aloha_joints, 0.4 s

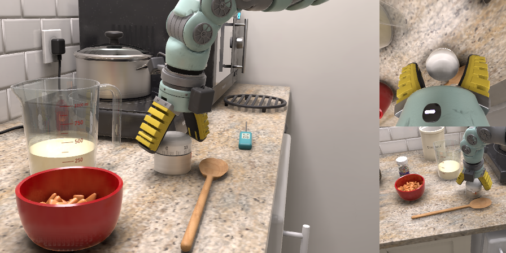R joints -63 17 -14 8 -27 -28 75, 330 445 51, 18 4 -98, 22 -98 0, 76. Torso joints 801. Camera -272 783 256, 82 -51 -25, -52 -86 3
[-1.099, 0.300, -0.247, 0.140, -0.474, -0.491, 1.303, 0.87, 0.801]

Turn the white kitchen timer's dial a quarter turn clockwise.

[-1.097, 0.289, -0.256, 0.164, -0.496, -0.512, 1.275, 0.99, 0.801]
